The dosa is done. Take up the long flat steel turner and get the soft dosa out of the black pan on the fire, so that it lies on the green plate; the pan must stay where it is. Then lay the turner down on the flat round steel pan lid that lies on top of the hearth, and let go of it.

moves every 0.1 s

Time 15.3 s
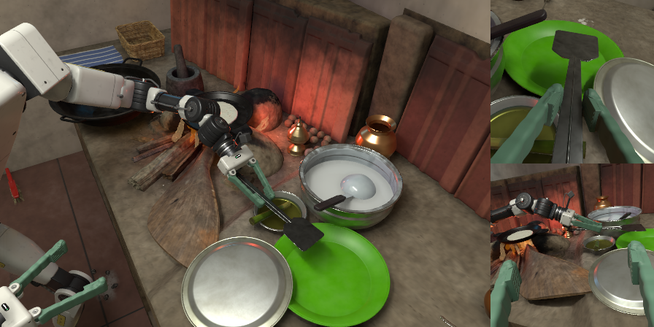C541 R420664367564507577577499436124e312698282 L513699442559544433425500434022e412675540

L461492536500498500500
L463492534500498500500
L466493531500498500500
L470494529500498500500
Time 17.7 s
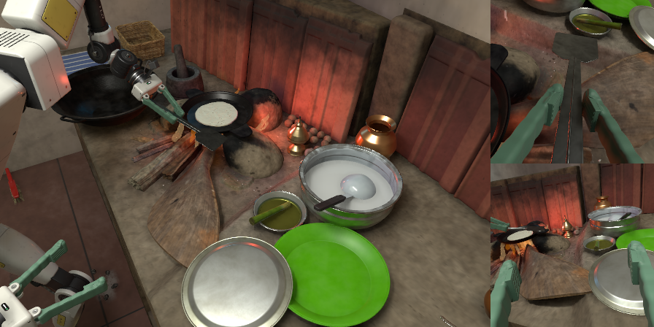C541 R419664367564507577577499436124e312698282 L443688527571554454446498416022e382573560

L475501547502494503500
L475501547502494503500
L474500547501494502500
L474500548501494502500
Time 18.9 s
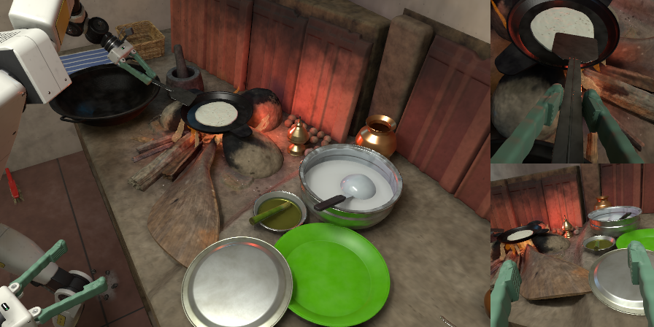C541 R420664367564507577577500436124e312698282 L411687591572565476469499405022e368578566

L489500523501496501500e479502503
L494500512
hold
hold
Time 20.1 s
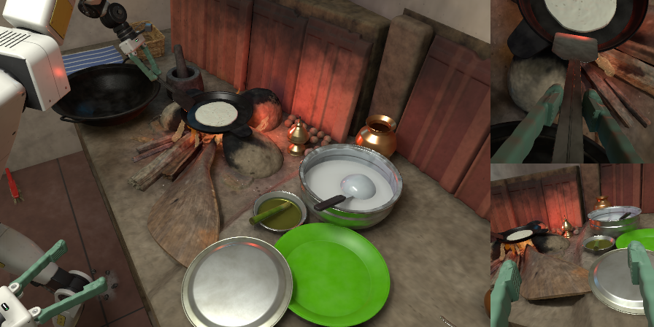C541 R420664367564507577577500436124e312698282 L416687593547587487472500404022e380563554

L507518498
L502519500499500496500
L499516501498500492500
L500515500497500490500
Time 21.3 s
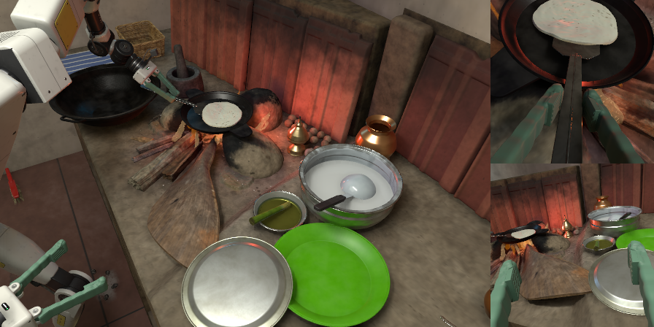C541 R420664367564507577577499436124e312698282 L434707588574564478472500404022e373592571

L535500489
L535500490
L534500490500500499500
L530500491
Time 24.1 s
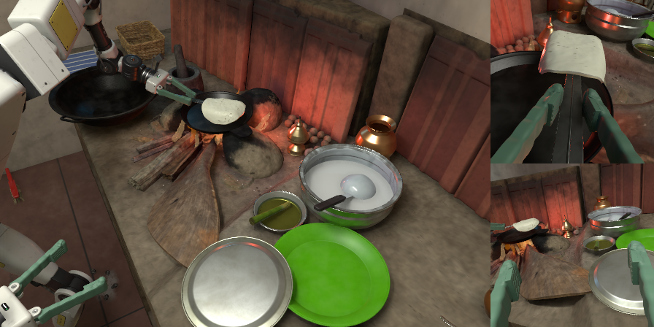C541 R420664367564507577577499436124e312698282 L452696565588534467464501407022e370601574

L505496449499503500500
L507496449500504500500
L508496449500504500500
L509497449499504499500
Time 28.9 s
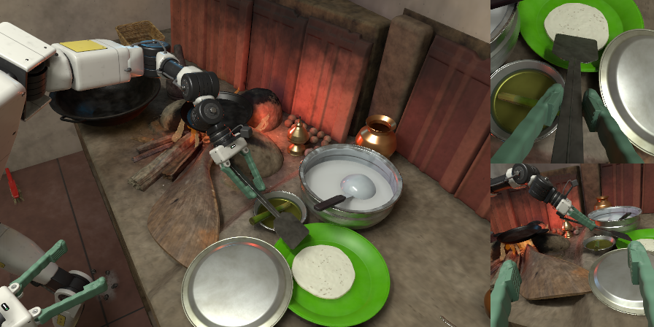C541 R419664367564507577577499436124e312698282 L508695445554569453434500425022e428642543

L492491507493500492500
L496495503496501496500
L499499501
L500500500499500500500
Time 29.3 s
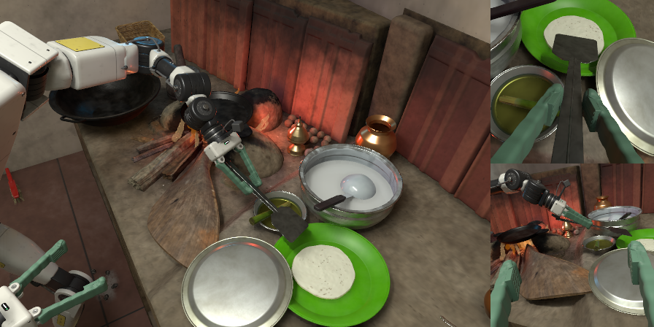C541 R420664367564507577577500436124e312698282 L506693446558564449434500425022e422643550

L500500500
L500500499
L495502492500501498500
L488505481499502496500
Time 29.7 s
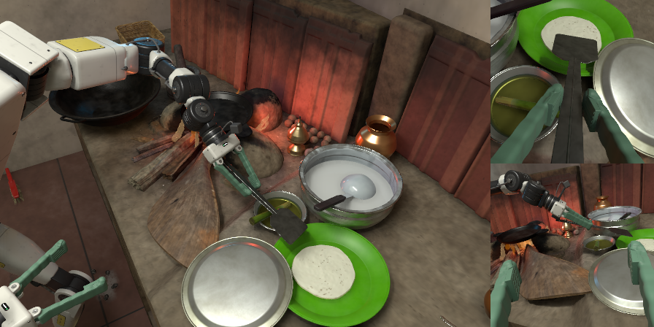C541 R420664367564507577577499436124e312698282 L505694444558562448433501426022e422643550

L481507469498503493500
L475509460497504491500
L472511456496505490500e500524489
L473511455496505490500e502525485
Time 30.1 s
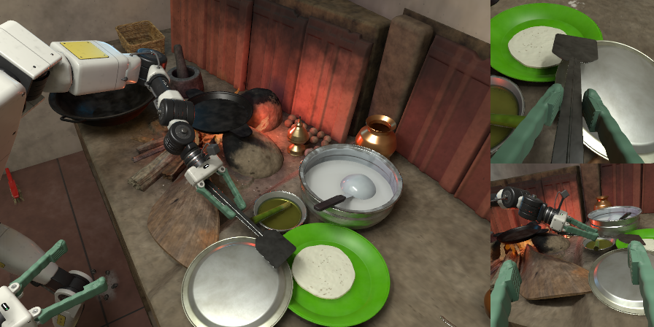C541 R420664367564507577577499436124e312698282 L494698426563552442429507430022e422652546

L473511454496505490500e501531482
L474512454497505490500e499537478
L478516459497504491500
L483522466497503493500
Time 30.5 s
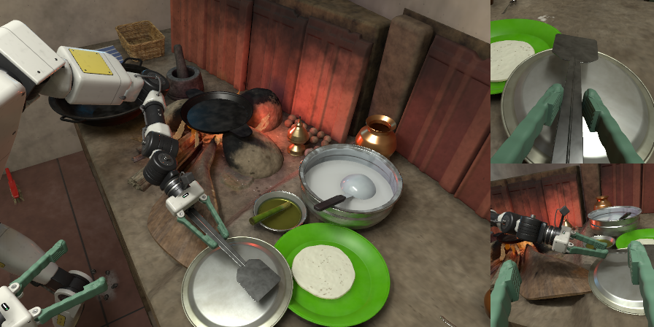C541 R420664367564507577577499436124e312698282 L483705407565541436426514434022e422667536

L491528478497502495500
L498531490498501497500
L501526497498501498500
L502518500
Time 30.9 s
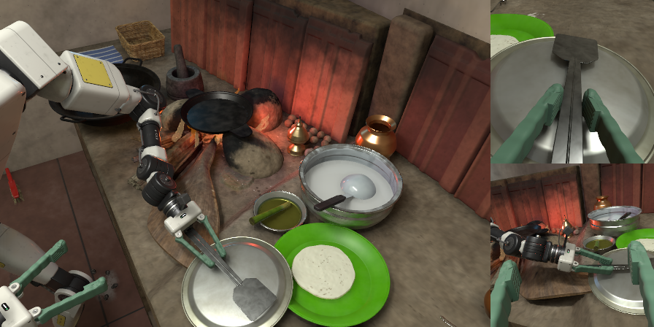C541 R420664367564507577577499436124e312698282 L482717402565536433425515435022e418678531

L501510501499500499500
L500503500
hold
hold
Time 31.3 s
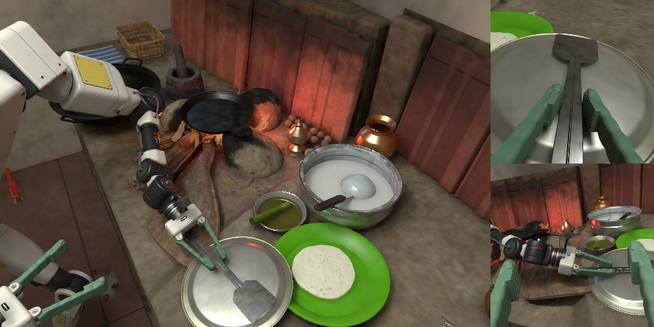C541 R420664367564507577577499436124e312698282 L482719402565535433425515435022e417679530

L500500500500500500522
hold
hold
hold
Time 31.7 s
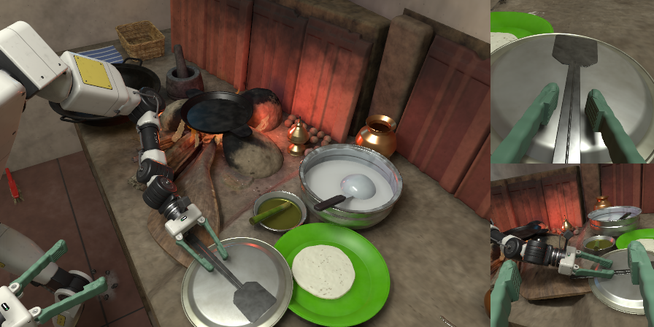C541 R420664367564507577577499436124e312698282 L482719402565535433425515435039e417679530

hold
hold
hold
L500491500
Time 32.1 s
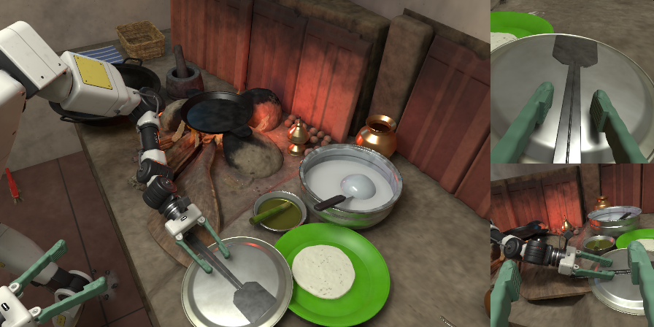C541 R420664367564507577577500436124e312698282 L482718402565535433425515435044e417679530

L500480500501500501507
L500468500502500503500
L500460500504500504519
L500462500506499505500
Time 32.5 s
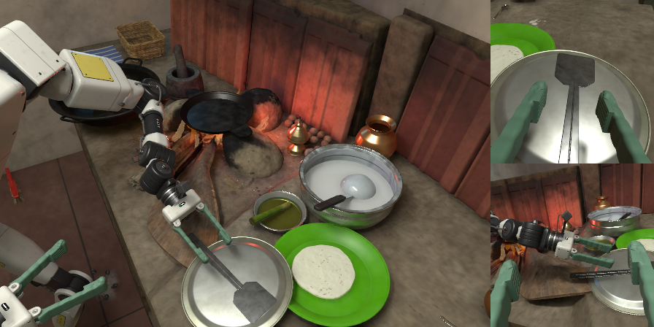C541 R420664367564507577577499436124e312698282 L482703402564541435425515435064e422672532

L500469500506499505500e524471496
L500472500506499505500
L500473500506499505506
L500475500505499505500
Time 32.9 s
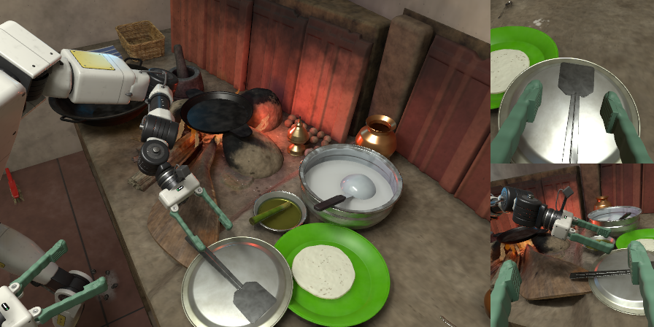C541 R420664367564507577577499436124e312698282 L482691402563550440425515435070e432660529

L500481501505499505500
L500490501
hold
hold
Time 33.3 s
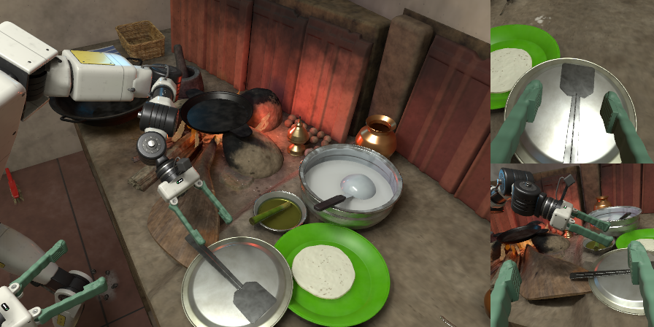C541 R420664367564507577577500436124e312698282 L482687403561554442425515435070e437654525

hold
hold
hold
hold
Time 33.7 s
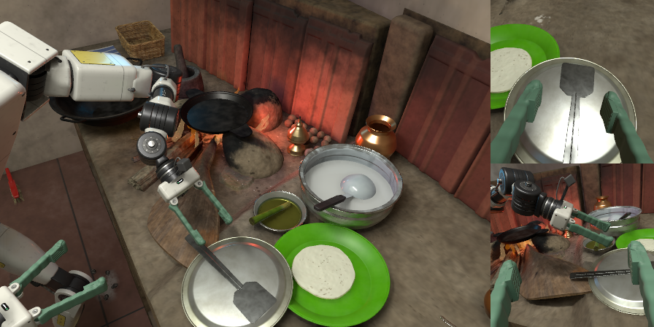C541 R420664367564507577577499436124e312698282 L482687403561554442425515435070e437654525

hold
hold
hold
hold
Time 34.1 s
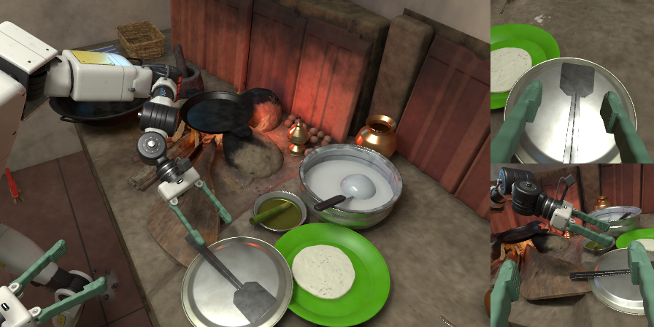C541 R420664367564507577577499436124e312698282 L482687403561554442425515435070e437654524

hold
hold
hold
hold
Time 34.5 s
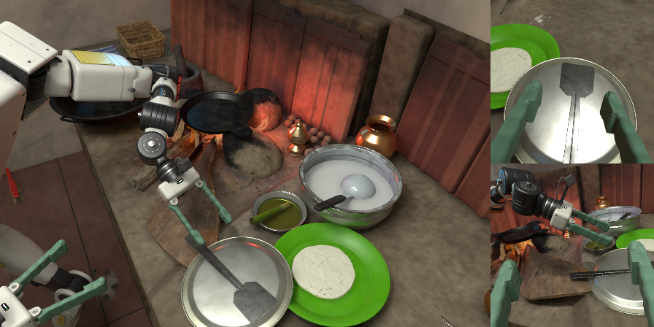C541 R420664367564507577577499436124e312698282 L482687403561554442425515435070e437654524

done
